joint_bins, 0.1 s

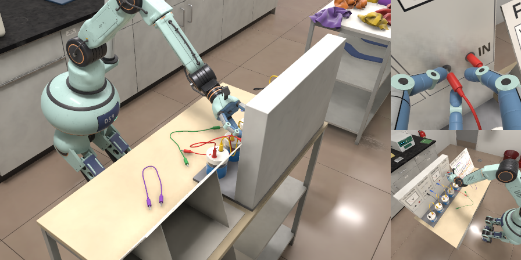R joints 4 29 97 43 -33 106, 708 -141 213, 84 -43 -32, -52 -52 -68, 28, tips 0 -22 147, 19 11 146, -19 11 147. Torso joints 205. Base. Camera 1028 -1092 984, -37 70 -61, 88 48 2

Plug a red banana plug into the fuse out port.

130 129 131 113 124 143 50 128 128 128 128 128 128 128 128 128 128 128 128 128
